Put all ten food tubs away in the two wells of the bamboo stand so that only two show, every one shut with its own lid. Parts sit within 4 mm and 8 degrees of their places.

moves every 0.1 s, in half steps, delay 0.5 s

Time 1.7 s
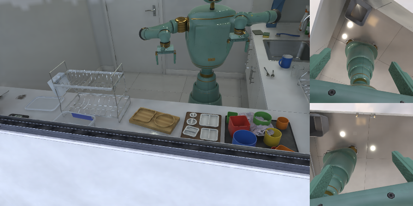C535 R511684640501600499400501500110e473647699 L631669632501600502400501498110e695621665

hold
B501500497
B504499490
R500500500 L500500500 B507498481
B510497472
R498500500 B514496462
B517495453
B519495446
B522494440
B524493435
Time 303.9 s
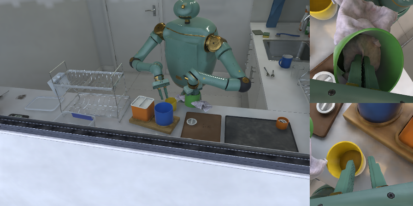C535 R505728591522581446407502465026e451696677 L549721578501596527590487543003e619683552

L493498492494496519500
L495498493495498517500
L499498496496498512500
L499498498496500508500
hold
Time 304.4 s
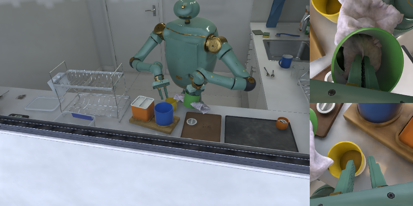C535 R505728591522581446407502465026e451696677 L547722576478595521588510545003e628687560

hold
hold
hold
hold
hold
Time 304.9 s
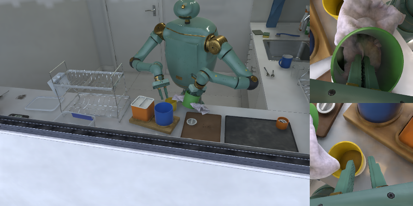C535 R505728592522581446406502465026e451696677 L546721574467593517586522546003e635688565

hold
hold
hold
hold
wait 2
L498496494501494502500e499506504
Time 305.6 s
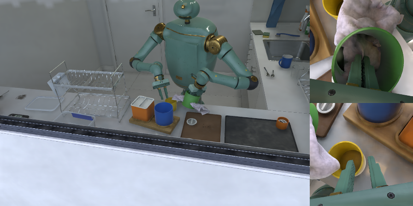C535 R505728591522581446406502465026e451696677 L546721574468593517586522546003e634688565

L498494488501488502500
L499492481500484500500
L499488475498480501500
L499486473498480501500
L499488475500478500500
L499488475500478500500
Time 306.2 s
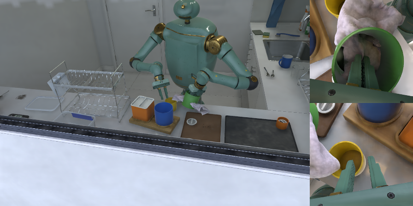C535 R505728592522581446406502465026e451696677 L545721574466593516584522549003e634689566

L497488475500480500500
L499490479500484500500e499498498
L501494485500486500500
L500496489500490500500
L499496492498494501500
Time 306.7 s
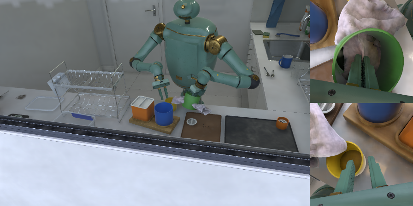C535 R505728591522581446406502465026e451696677 L545718567464593509574522564003e636686564

hold
hold
hold
hold
hold
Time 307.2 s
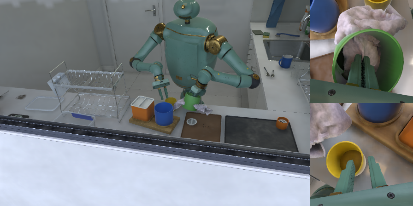C535 R505728592522581446407502465026e451696677 L545716562464593505565522573003e636685563

R506488498497500503494
R512476493493498505500
R522462490492494507500
R528452490490492508500
R530446489488492509500
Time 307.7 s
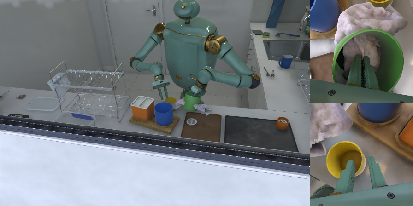C535 R505728591522581446406502465026e451696677 L545716561464593504565522573003e636685563

R529446487488494509500
R529446487489494510500
R530448489491492510500
R534454483488492509500
R538462476488492509500
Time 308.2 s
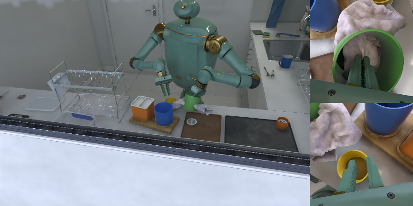C535 R510719589520578441408494461020e451694672 L545716561464593504565522573003e636685563

R539474467488492509500
R540482458488492509500
R544486456488494509500
R544488458488494509500
R543488461488492509500
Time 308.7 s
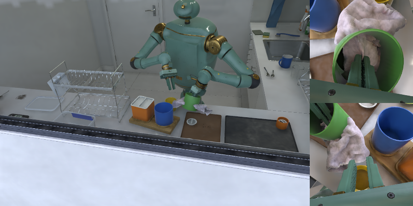C535 R518705585518573434412482456020e454689662 L545716561464593504565522573003e636685563

R540486464490492508500
R533486469492494507500
R527490475491496505500
R518494485493498505500
R512496491
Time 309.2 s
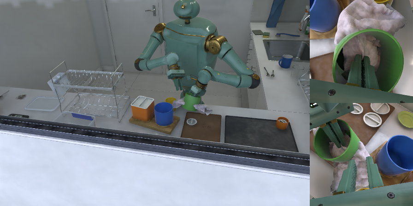C535 R530701573517568428417470452020e463687650 L545716561464593504565522573003e636685563

R505496496498498501500
R502498499
hold
hold
hold
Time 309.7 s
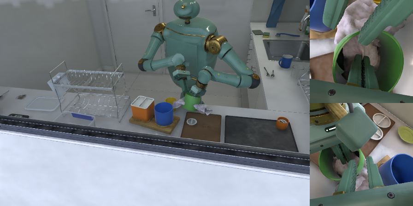C535 R537698566516563424421462451020e471686643 L545716561464593504565522573003e636685563

hold
hold
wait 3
R500502500500502500500
R501506496500504500500
R503508490501506502500
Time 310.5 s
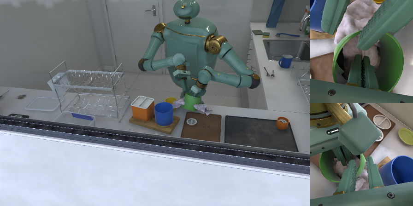C535 R538698566516563424422461451020e471685643 L545716561464593504565522573003e636685563

R506510487499508503500
R506512487499508503500
R503512486499506503500
R501512485
R501512485
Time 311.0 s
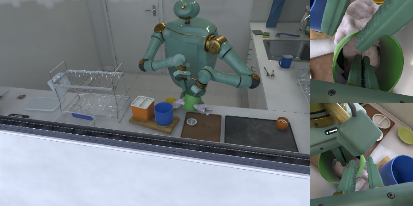C535 R538699565514563424421461453020e473686642 L545716561464593504565522573003e636685563

R502512487
R502510489
R503508490
R503506490
R502504493
